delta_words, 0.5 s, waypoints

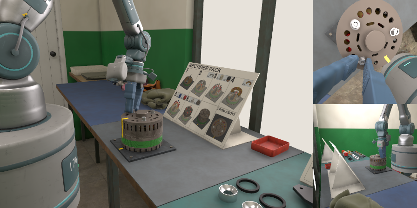R -98 267 871, -12 97 -23, -45 -26 -86, 16. Camera 399, 0 27 96, 100 0 0

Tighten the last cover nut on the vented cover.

R right 1 near 4 ccw 21
